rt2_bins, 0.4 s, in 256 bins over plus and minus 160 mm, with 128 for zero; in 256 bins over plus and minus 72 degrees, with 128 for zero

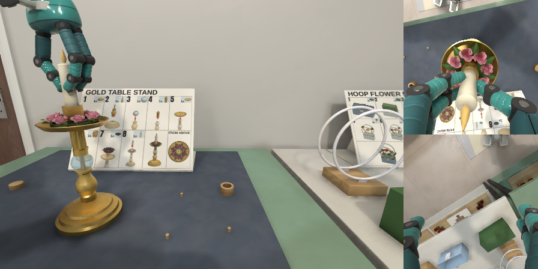R 418 -303 336, 4 -1 -100, 0 100 -1, 126, tips 0 -75 146, 12 74 147, -12 74 147. L 369 452 293, 0 -3 -100, -29 96 -3, 11, tips 0 14 144, 12 -15 146, -12 -14 146. Base. Camera 188 49 295, 82 50 -26, 52 -85 0

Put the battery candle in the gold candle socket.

0 128 128 128 128 128 128 0 128 128 128 128 128 128 128 128 128 128 127 120 128 128 128 255 128 137 133 128 120 131 128 121 131 128 128 128
